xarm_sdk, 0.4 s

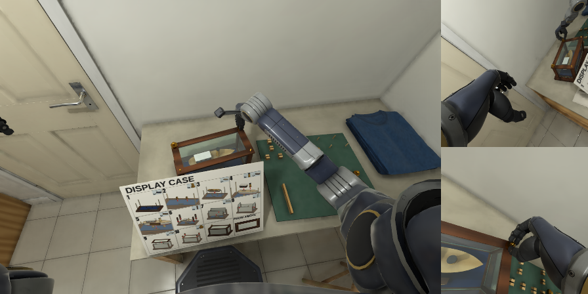R 581 -161 982, 1 -1 -100, 100 -8 1, 7, tips 14 36 124, 23 58 124, 6 57 123, -10 40 59, -21 40 53. L 376 412 1259, 18 -11 -98, -85 49 -21, 66, tips 15 -6 125, 21 -87 125, 4 -87 125, -12 -88 122, -27 -89 109. Base. Head -9 56. Camera 99 -10 1577, 55 -8 -83, -15 -99 0
right.set_servo_cartesian([581.2, -161.2, 981.7, 179.6, 0.3, 85.2])
right.set_gripper_position(60)
right.move_thumb(13.6, 35.5, 123.7)
right.move_index(23.3, 57.7, 124.3)
right.move_middle(6.2, 56.9, 122.9)
right.move_ring(-9.7, 40.2, 58.5)
right.move_little(-21.3, 40.1, 53.3)
left.set_servo_cartesian([375.5, 412.0, 1259.4, -167.9, -0.1, -120.0])
left.set_gripper_position(583)
left.move_thumb(15.2, -6.4, 124.8)
left.move_index(21.5, -87.2, 125.4)
left.move_middle(4.1, -87.4, 125.4)
left.move_ring(-12.4, -87.7, 121.6)
left.move_little(-27.1, -88.7, 109.3)
base.move(0.0, 0.0, 0.0)
head.move(-8.5, 56.5)

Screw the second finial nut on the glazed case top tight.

right.set_servo_cartesian([583.6, -159.3, 975.4, 179.6, -0.1, 36.8])
right.set_gripper_position(0)
right.move_thumb(16.6, 46.5, 120.7)
right.move_index(22.4, 54.7, 123.3)
right.move_middle(6.2, 55.1, 122.8)
right.move_ring(-9.8, 41.0, 57.3)
right.move_little(-21.3, 41.1, 51.3)
left.set_servo_cartesian([376.8, 412.6, 1259.1, -168.0, -0.1, -120.0])
left.move_index(21.5, -87.0, 125.4)
left.move_middle(4.1, -87.7, 125.3)
left.move_ring(-12.1, -88.1, 121.6)
left.move_little(-27.5, -89.7, 109.0)
